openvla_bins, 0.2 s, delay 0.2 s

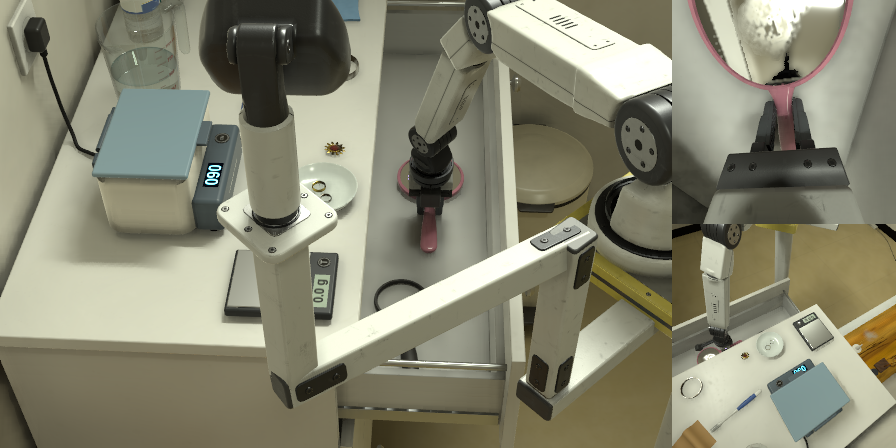R 156 -28 1753, 5 57 82, 100 3 -8, 19. Camera 1239, -4 -71 -71

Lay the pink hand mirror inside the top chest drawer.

129 129 129 128 128 128 1
